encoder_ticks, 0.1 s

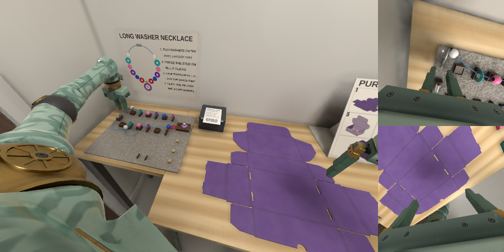R joints 116 39 -94 105 -113 113 -151, 468 -162 175, 0 0 -100, 0 -100 0, 110. L joints 48 73 -23 53 107 -116 35, 406 702 37, 2 2 -100, 42 -91 -1, 25. Torso joints 299. Base. Head 38 42. Camera 148 52 453, 58 46 -67, 62 -79 0
3365,2488,973,3245,765,3335,332,110,2594,2874,1792,2654,3261,734,2443,25,299,0,0,2048,2482,2526

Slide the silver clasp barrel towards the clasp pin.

3365,2488,973,3244,765,3335,331,110,2383,3003,1817,2800,3390,842,2469,25,299,0,0,2048,2481,2527
